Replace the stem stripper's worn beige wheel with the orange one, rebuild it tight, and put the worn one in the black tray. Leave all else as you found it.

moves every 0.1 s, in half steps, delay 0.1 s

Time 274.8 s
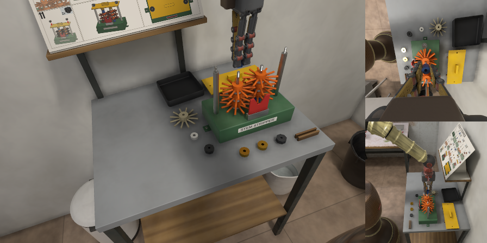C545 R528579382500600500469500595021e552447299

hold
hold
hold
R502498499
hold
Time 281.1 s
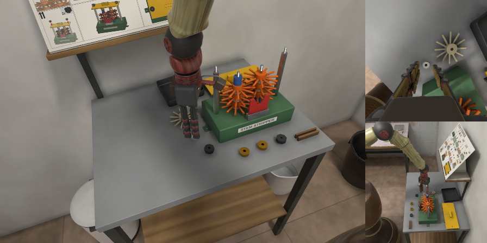C545 R495625365500600501520499598039e527470311

R501534497
R500522500
R501510497
hold
R502496499
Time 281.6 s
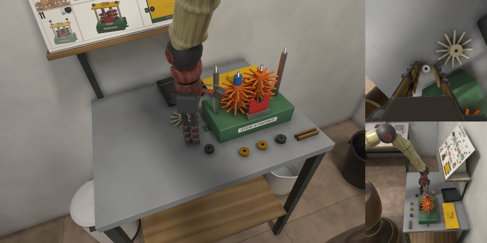C545 R495632365501600501520499598039e525475314

hold
R502498499500500500473
hold
hold
hold
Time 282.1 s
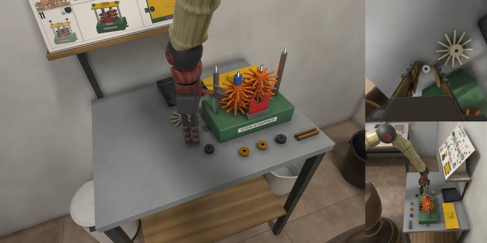C545 R495632365501600501520499598039e525475314

hold
hold
hold
hold
hold
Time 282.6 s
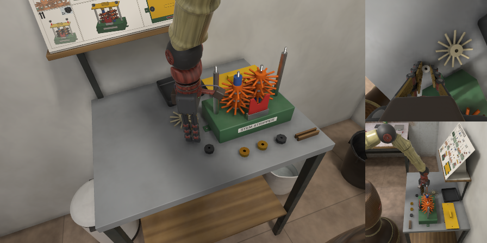C545 R495632365501600501520499598022e525475314

hold
R502494499
R504480499
R504464499
R503458497
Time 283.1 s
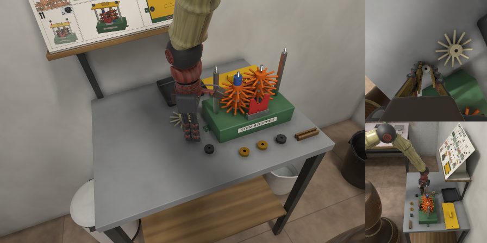C545 R495631365501600501520499598021e525474313

R503462497
R502476499
hold
hold
Re495500508
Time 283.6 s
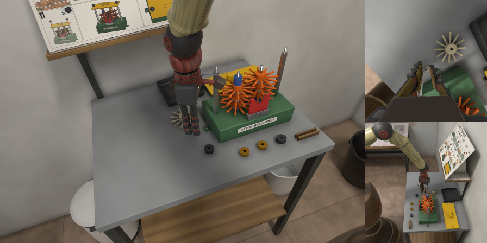C545 R495624365501600501520499598021e527470311

hold
R503496497
R501490497
R502466499
R502436499
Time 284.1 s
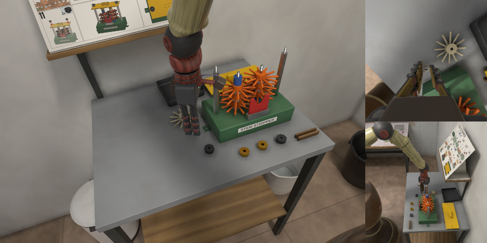C545 R495624365501600501520499598021e527469311

R507406502
R511392502
R517384504
R521384505
R530384512
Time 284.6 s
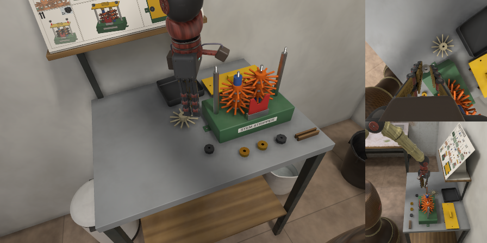C545 R496602366500600501520499598021e534456302

R539388518
R552398523
R566410527
R583430533
R595450537
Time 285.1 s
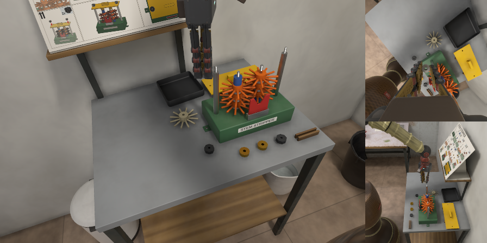C545 R507575371500600501520499598021e545444292

R604478542
R606502543
R606522543
R601530541
R585540532
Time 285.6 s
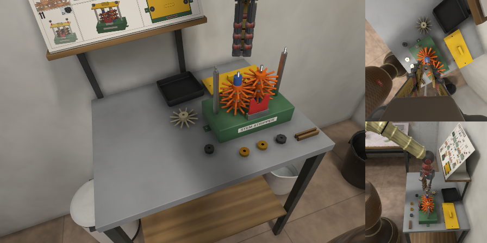C545 R533571381500600500520500598021e555443296

R564546523
R537542512
R514530503
R503516497
hold
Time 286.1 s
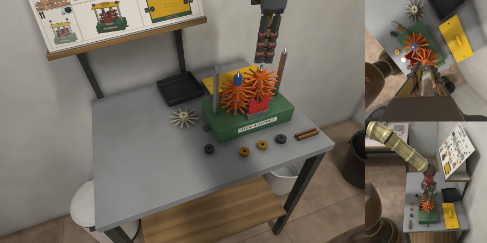C545 R546581387500600500520500598021e560448303

hold
hold
R502502499500516500500
R502506499500532500500
R502508499501538502500
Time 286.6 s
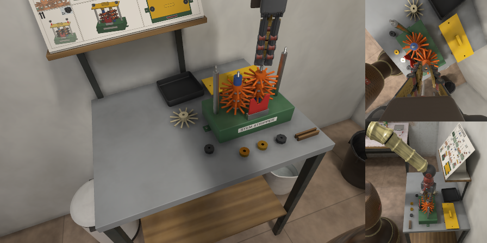C545 R546582387501600501524499597021e560449303

R502508499501538502500
R501508497500540500500
R501506497500536500500
R501502497500522500500
hold
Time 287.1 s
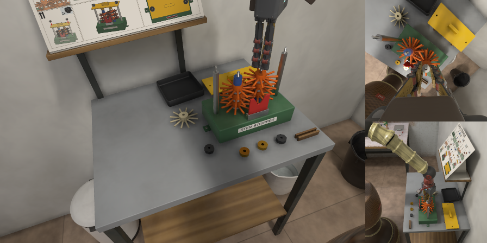C545 R547585387501600501555499583021e559450305

R503498497500502500500
hold
R502496499
R502498499
R502510499
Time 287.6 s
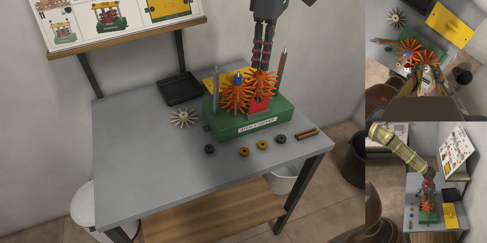C545 R547586387500600500559499581021e559450305

R501522497
R501524497
R502516499
R502506499
hold
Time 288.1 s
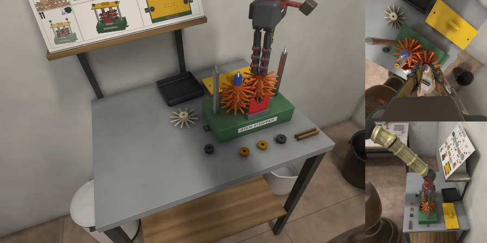C545 R547591387501600500559500581021e559452307

R501498497
hold
R501498497500500500518
hold
hold
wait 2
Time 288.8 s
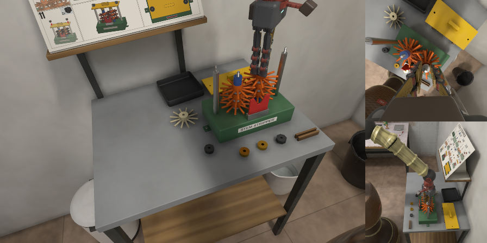C545 R547591387501600500559499581026e559452307

hold
hold
hold
R504472499
R504450499500498500500
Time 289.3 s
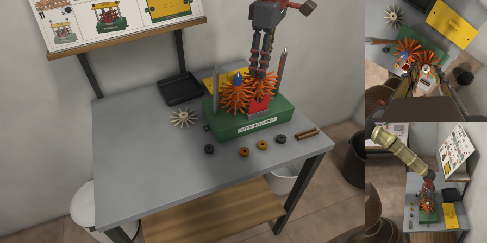C545 R547591386501600500559499581039e559452307

R502434493500488500504
R495440481500476500500
R487458466500468500500
R480488446500464500503
R473520429500456500500
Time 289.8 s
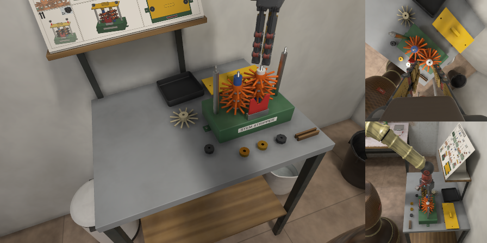C545 R545578382501600501544499590040e560446299

R469540418500448500500
R469554413498442501500
R470560415498442501500
R472564421500442500500
R474570426500446500500
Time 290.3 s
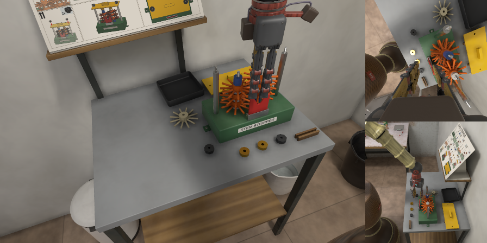C545 R536591362500600501497499600042e556444292

R478576436501458502505
R482586447499472503500
R486594458498486501500
R489594470
R494578483501500502505
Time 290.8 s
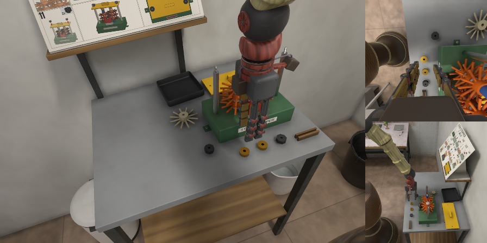C545 R530613348501600500469500595042e549451297

R498556490501500502505
R502528495503500501505
R503506497503500501504
R502496499501500502497
hold
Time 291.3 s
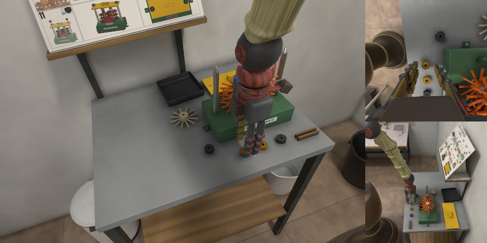C545 R530624346500600501469499595047e546459304

hold
R502498499500500500507
hold
hold
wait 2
R502496499
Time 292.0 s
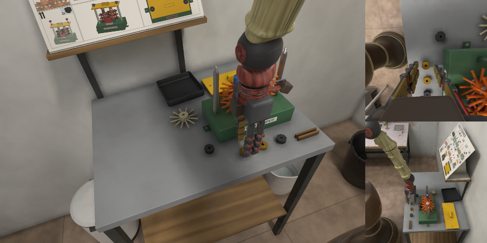C545 R530624346500600501469499595044e546459304

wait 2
R504516499500518500500
R504532499500532500500
R503538497500526500500
R501528497
R503514497
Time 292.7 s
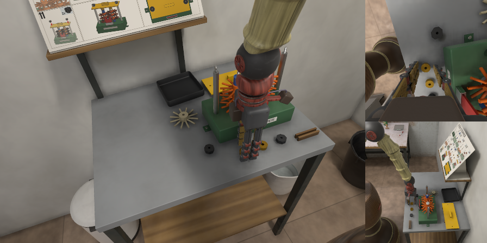C545 R530630346500600500484500599044e544463308

hold
hold
hold
R500498500500500500494
R500500500500500500473
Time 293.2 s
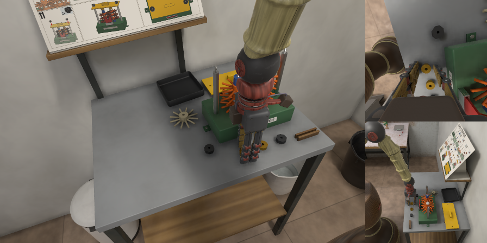C545 R530632346500600501484499599044e544465309

hold
hold
hold
hold
hold
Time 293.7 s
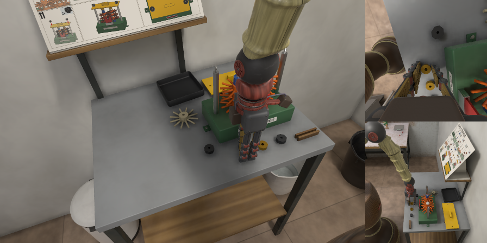C545 R530632346500600501484499599028e544465309

hold
hold
hold
hold
R502494499
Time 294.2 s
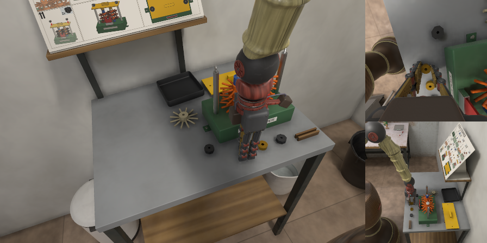C545 R530632346500600501484499599026e544465309

R501480497
R501464497
R501458497
R501462497
R502476499
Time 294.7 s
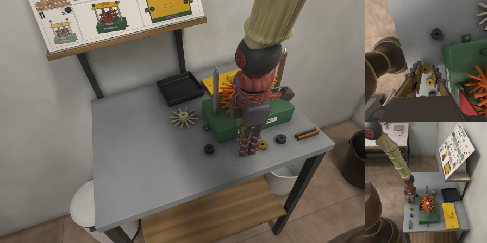C545 R530626346500600501484499599026e545461306

hold
hold
hold
R501470504500488500500
R502442510500474500500
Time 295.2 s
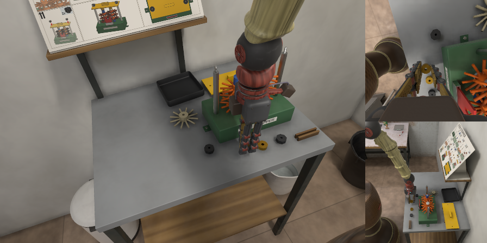C545 R530624346500600500483500599026e545459304

R502414527500462500500
R501404538500454500500
R501400553500450500500
R501406559500450500500
R501408566500450500500
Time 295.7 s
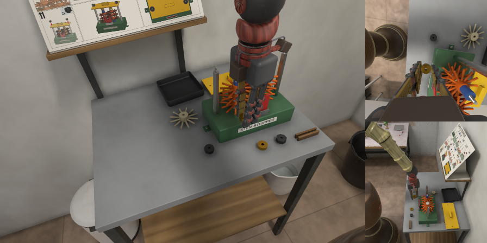C545 R529602355500600501448499586026e550449296

R501410566500450500500
R504412567500450500500
R504418567500452500500
R502432563500458500500
R500452558502464499500
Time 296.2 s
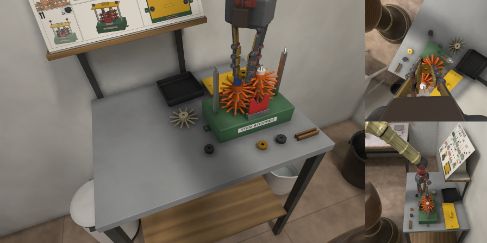C545 R529580372499600500417499555026e553444294

R499488543502470499500
R499516526502478499500
R500530511500488500500
R501522502
R501510497
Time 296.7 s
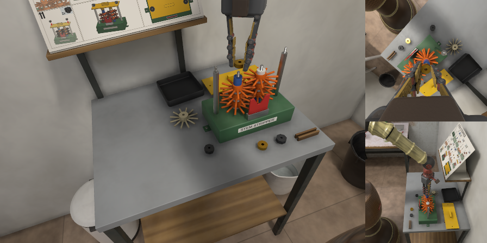C545 R528581381500600500407500538026e553447299

hold
hold
hold
R503500501
R501502504500496500500
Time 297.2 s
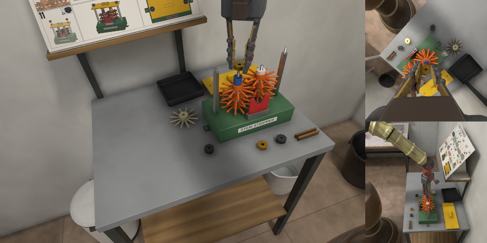C545 R528582381500600500407500538026e552448300

R503506501500484500500
R501506497501470502500
R501508497501464502500
R502506499502462499500
R502506499502460499500
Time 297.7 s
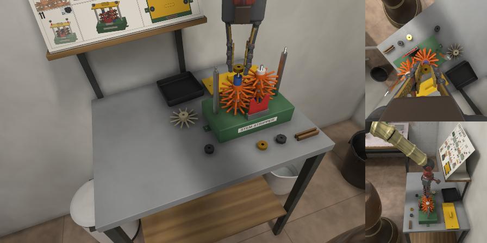C545 R528585381499600500402499518026e552449301

R502506499500464500500
R502502499500478500500
hold
R502494499501498502500
Re497500516
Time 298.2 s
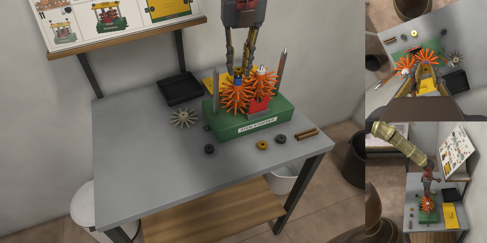C545 R528586381500600500400500497026e552450302

hold
hold
R502502499
R502506499500508500500
R502504499500550500500
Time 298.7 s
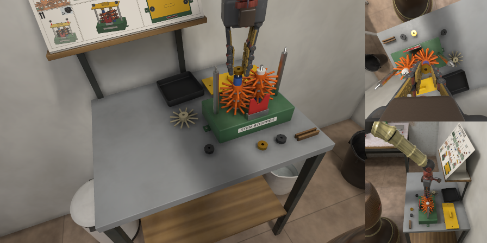C545 R528587381499600500400499497026e552449303

R502500499500594500500
R502500499500620500500
R502500499500626500500
R502500499501626502500
R500500500501626502500
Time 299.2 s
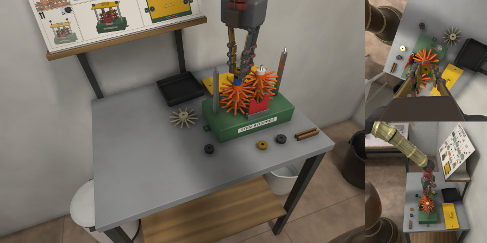C545 R528587381500600500434500575026e551450303

R500502500500626500500
R499502498500626500500
R500502500501626502500
R500502500501626502500
R500502500500626500500
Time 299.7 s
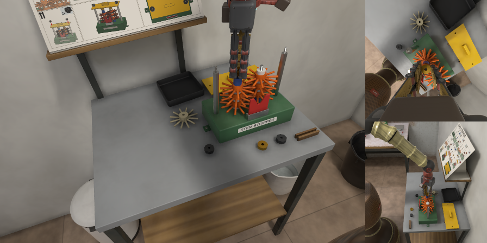C545 R529587381500600500538500593026e552450303

R498500501500626500500
R498500501503626501500
R498500501503626501500
R498500501503626501500
R499500503501628502500
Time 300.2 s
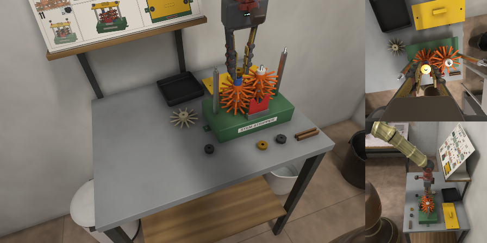C545 R530587380501600500600499508026e551450303

R499500503501628502500
R501500502503626501500
R501500502502626499500
R501500502500626500500
R503500501501626502500
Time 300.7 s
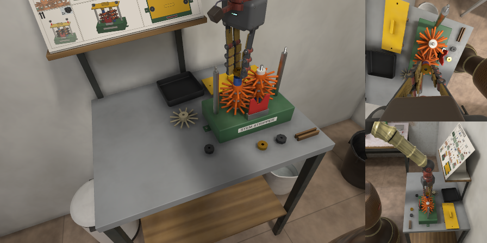C545 R529587379500600499551499414026e551450303

R503500501503626501500
R502500499502626499500
R502500499500626500500
R502500499501626502500
R502500499501618502500
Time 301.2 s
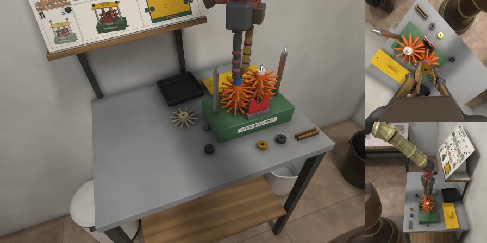C545 R528587380499600499445499416026e551450303

R502500499500576500500
R504500499500532500500
hold
hold
R504500499500500500515
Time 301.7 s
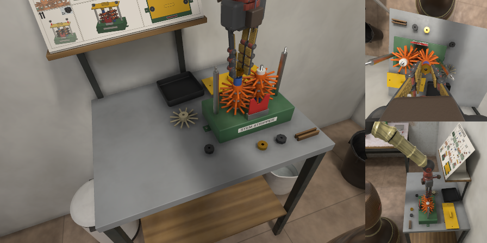C545 R528587380499600500414499449026e552450303

R504500499500500500513
hold
Re497498510
R501496497
hold
R502496495500492500500
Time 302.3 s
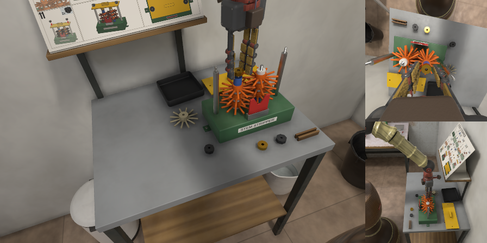C545 R528588380499600500414499449039e551450303

R503496497500452500500
R504498499500408500500
R503498501500382500500
R502498499500378500500
R502496499500378500500
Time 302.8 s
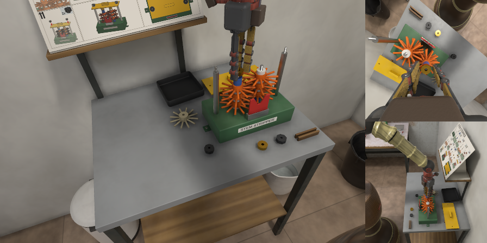C545 R528588380500600500453500412039e551450303

R503496497500378500500
R504496499501378502500
R504496499500378500500
R502496499500378500500
R501496497500378500500
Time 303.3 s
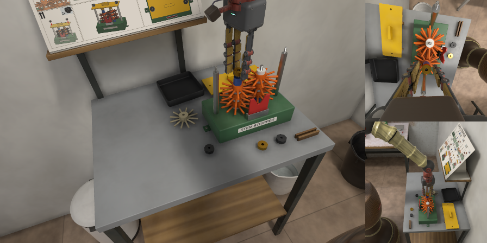C545 R529587380500600500557500418039e552450303

R503498497500378500500
R504496499500378500500
R504496499500378500500
R502496499500378500500
R502496499500378500500
